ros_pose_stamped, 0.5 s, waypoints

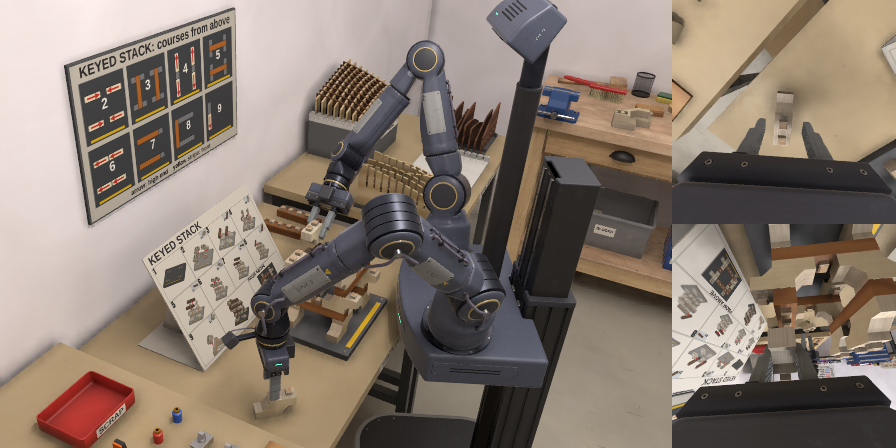R 394 -115 217, 32 71 -62, -91 41 0, 29. L 463 287 83, 0 0 -100, 31 -95 0, 52. Base. Camera 370 1317 1105, -2 -86 -52, -100 -2 6
right_pose: {position: {x: 0.3936, y: -0.1147, z: 0.2173}, orientation: {x: -0.489, y: 0.757, z: 0.236, w: 0.365}}
right_gripper: {position: 0.0291}
left_pose: {position: {x: 0.4626, y: 0.2866, z: 0.0830}, orientation: {x: 0.988, y: 0.156, z: 0.000, w: 0.001}}
left_gripper: {position: 0.0521}
base: {forward: 0.0000, left: 0.0000, turn_left: 0.000}

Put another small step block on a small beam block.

right_pose: {position: {x: 0.3903, y: -0.1055, z: 0.2041}, orientation: {x: -0.486, y: 0.759, z: 0.233, w: 0.366}}
right_gripper: {position: 0.0000}
left_pose: {position: {x: 0.4627, y: 0.2863, z: 0.0830}, orientation: {x: 0.987, y: 0.163, z: 0.001, w: 0.000}}
base: {forward: 0.0000, left: -0.0004, turn_left: 0.001}
